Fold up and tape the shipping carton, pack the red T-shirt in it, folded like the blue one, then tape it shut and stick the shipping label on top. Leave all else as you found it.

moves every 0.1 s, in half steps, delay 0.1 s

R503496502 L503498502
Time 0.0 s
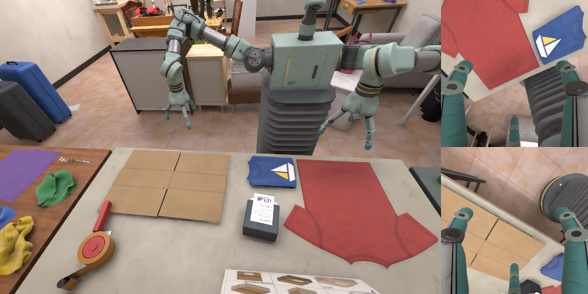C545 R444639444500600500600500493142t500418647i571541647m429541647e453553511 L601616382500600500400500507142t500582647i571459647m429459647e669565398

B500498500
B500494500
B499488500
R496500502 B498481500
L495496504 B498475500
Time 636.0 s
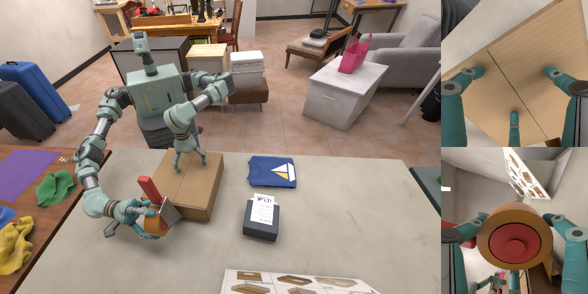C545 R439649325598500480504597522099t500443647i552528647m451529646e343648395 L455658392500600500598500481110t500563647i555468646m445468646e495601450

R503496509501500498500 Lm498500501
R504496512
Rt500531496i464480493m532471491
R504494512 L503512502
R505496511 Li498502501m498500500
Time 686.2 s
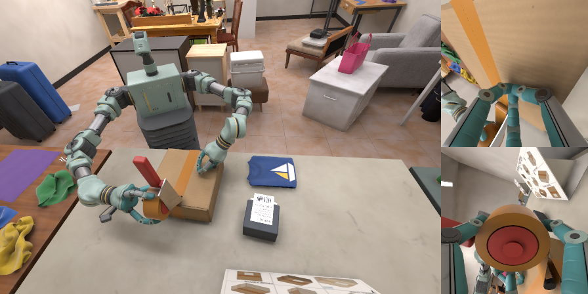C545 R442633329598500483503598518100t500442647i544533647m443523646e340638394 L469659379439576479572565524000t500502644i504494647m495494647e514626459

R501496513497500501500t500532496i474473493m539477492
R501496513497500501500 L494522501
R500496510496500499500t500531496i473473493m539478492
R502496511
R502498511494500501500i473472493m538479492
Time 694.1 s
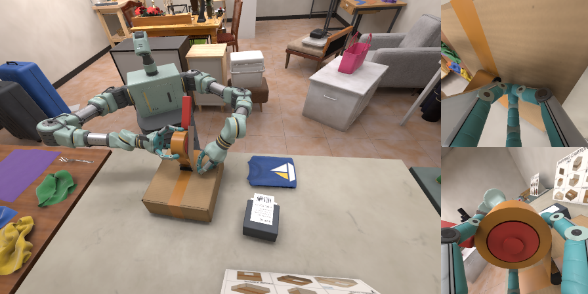C545 R453630389598500482492588454100t500440647i553525647m451525647e326614398 L469659379439576479572565524000t500502644i504494647m494494647e514626459

R506504533492500502500
R506504531492500502500
R506504531494498501500
R506504531494498501500
R506502533494500501500
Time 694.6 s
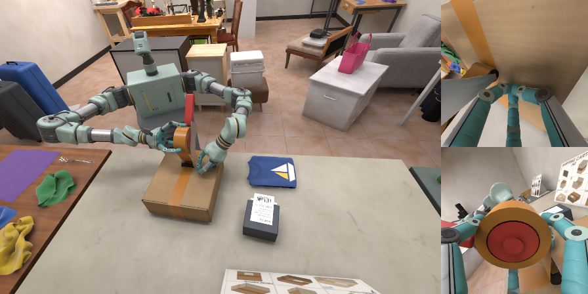C545 R454631395598500482490584447100t500440647i553525647m451525647e329610398 L469659379439576479572565524000t500502644i504494647m494494647e514626459

R506504533494500501500
R505504532494500501500
R506504531492500502500
R505504532492500502500i466480493m526473492
R507504532494500501500
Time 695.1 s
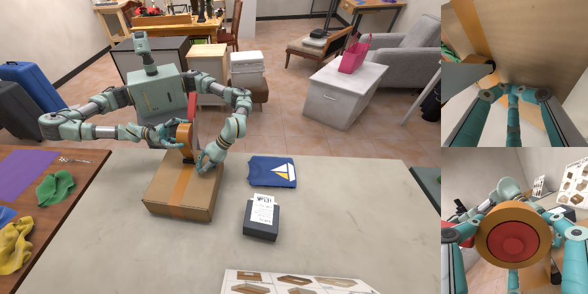C545 R455631403598500482489580441100t500440647i552525647m451525647e333606398 L469659379439576479572565524000t500502644i504494647m494494647e514626459

R506504533494500501500
R506504531494500501500
R504504529494500501500
R504502529494500501500 Lt500479485
R505502528494500501500
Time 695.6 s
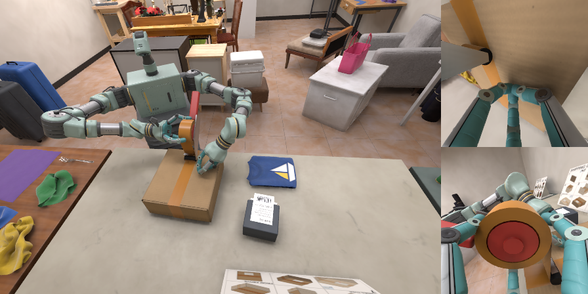C545 R456632408598500482488576436100t500440647i552525647m451525647e336605398 L469659379439576479572565524000t500502644i504494647m494494647e514626459

R505502528496500499500
R505504525496500499500
R504504522497498501500
R504504519497500501500
R502502518497500501500
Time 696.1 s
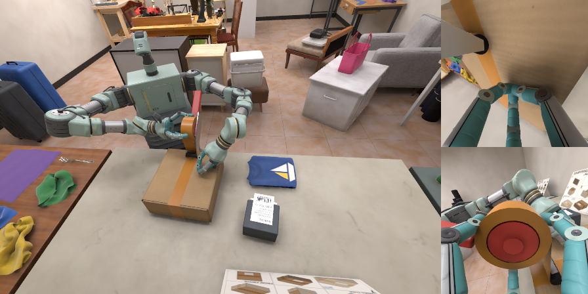C545 R457633414598500482488572431100t500440647i552525647m450525647e340603398 L469659379439576479572565524000t500502644i504494647m494494647e514626459

R502502518497500501500
R502502518
R502502516500500500500
R501502513500500500500
R502502511500500500500
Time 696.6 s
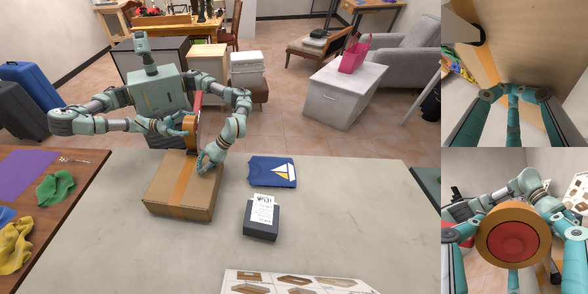C545 R458634418598500482487569428100t500440647i552525647m450525647e344602398 L469659379439576479572565524000t500502644i504494647m494494647e514626459

R502502511500500500500i466481493m526472492
R500500510
R500500507501500498500
R499500504
R499500504
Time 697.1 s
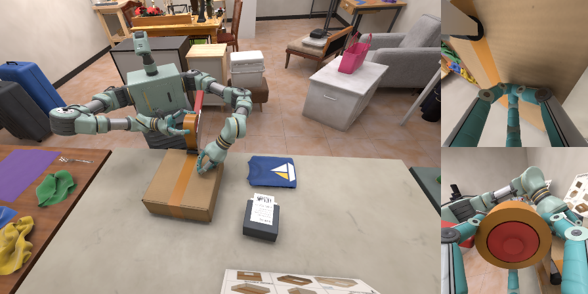C545 R458634420598501482486567427100t500440647i552526647m450525647e346602398 L469659379439576479572565524000t500502644i504494647m494494647e514626459

hold
hold
hold
R501500503
R499500504503500499500
R501500506
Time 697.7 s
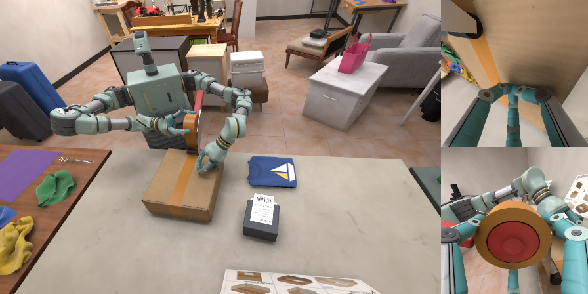C545 R458634420598500482486567427100t500440647i552526647m450525647e346602398 L469659379439576479572565524000t500502644i504494647m494494647e514626459

R500500507
R500500507
R500500507
R502500508503500499500
R502500508t501535496m525472492
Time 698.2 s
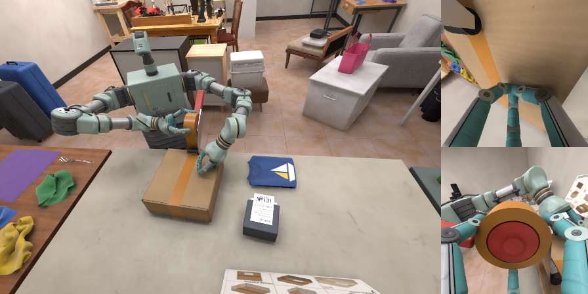C545 R458634422598500482486566426100t500440647i552526647m450525647e347602398 L469659379439576479572565524000t500502644i504494647m494494647e514626459

R502500508
R500500507
R500500507503500499500
R500502507
R500500507
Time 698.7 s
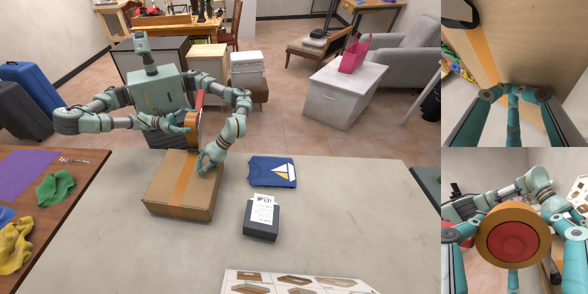C545 R459634423598501482486565426100t500440647i552526647m450525647e349602398 L469659379439576479572565524000t500502644i504494647m494494647e514626459

R500500507
R500500507503500499500
R500500507
R502500508501500498500
R502500508
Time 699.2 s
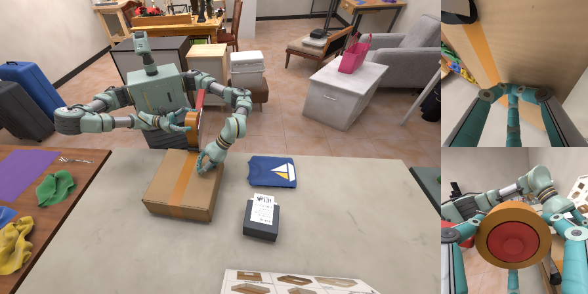C545 R459634425598501482486565425100t500440647i552526647m450525647e350602398 L469659379439576479572565524000t500502644i504494647m494494647e514626459

hold
R501500506
R500500507
R500500507503500499500
R500500507
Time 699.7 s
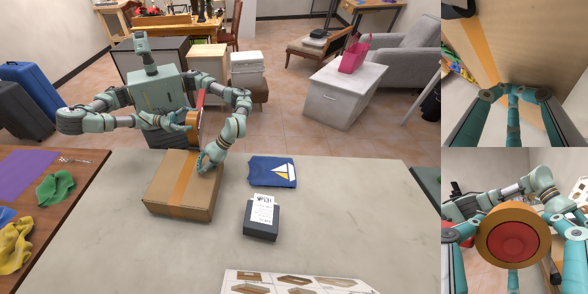C545 R460635426598500482486564424100t500440647i552526647m450525647e352602398 L469659379439576479572565524000t500502644i504494647m494494647e514626459

R500502507
R501498506501500498500
R498498506498500499500t501534496i472476493m530477493
R500496507
R500498507i474474493m532478494
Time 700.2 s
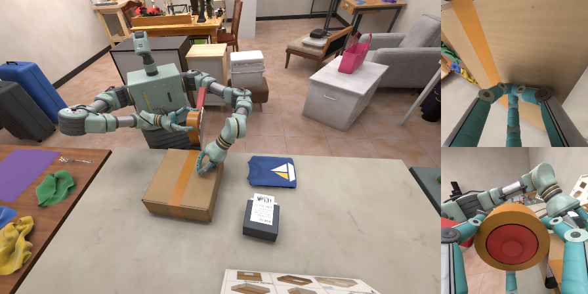C545 R460635428598501482486564425100t500440647i546529647m444522646e354603398 L469659379439576479572565524000t500501644i504494647m494494647e514626459

R501500506498500499500
R499500504i475473493m533479494
R498502503497500501500
R498504503497500501500i475472493m533480494
R498504503
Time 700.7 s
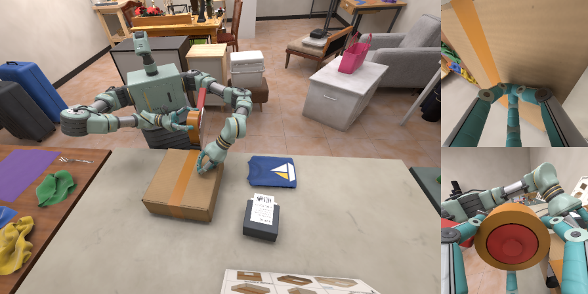C545 R460636429598500482486563424100t500440647i547529647m446523646e355603398 L469659379439576479572565524000t500501644i504494647m494494647e514626459

R499504502
R499504502
R498504499i474471493m532480494
R498504499
R498504496
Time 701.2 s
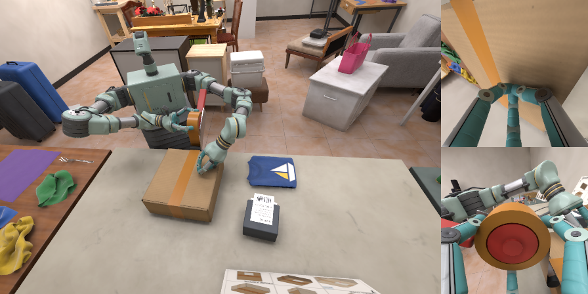C545 R460638429598500482486563423100t500440647i548528647m446524646e356605397 L469659379439576479572565524000t500501644i504494647m494494647e514626459

R498504496498500499500i475471492m533481494
R498504496
R498504496
R498502496i475470492m533482494
R498502496
